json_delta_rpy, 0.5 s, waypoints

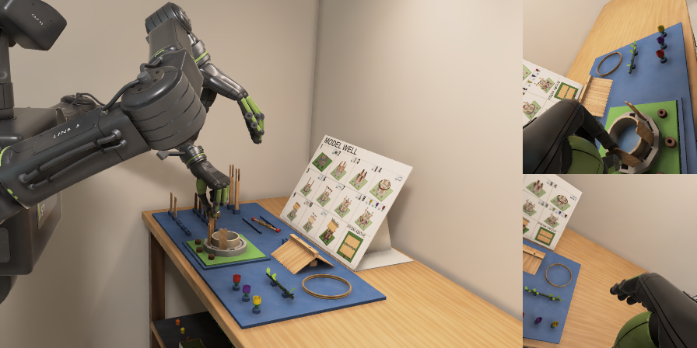R 426 9 393, 0 0 -100, 100 0 0, 96, tips 15 -12 123, 21 106 124, 4 106 125, -13 107 122, -28 104 102. L 433 377 108, 5 -4 -100, -78 63 -7, 0, tips 15 -39 124, 17 -51 125, 6 -44 66, -10 -41 60, -21 -40 54. Base. Camera 330 -1023 601, 16 95 -26, 99 -15 4

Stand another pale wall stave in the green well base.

{"right": {"position": {"x": 0.3, "y": -0.1, "z": -0.3}, "rotation": {"roll": 0.1, "pitch": 0.0, "yaw": 0.0}, "thumb": {"thumb_x": -0.1, "thumb_y": 0.0, "thumb_z": 0.0}}, "left": {"position": {"x": 0.9, "y": -2.4, "z": -2.8}, "thumb": {"thumb_x": 0.7, "thumb_y": -5.5, "thumb_z": -1.7}, "index": {"index_x": 0.1, "index_y": 5.5, "index_z": -1.8}, "middle": {"middle_x": 0.0, "middle_y": 0.0, "middle_z": 0.4}, "ring": {"ring_x": -0.1, "ring_y": -0.2, "ring_z": -0.2}, "little": {"little_x": 0.5, "little_y": 0.5, "little_z": 0.4}}, "base": {"forward": -0.3, "left": 0.7, "turn_left": 0.0}}
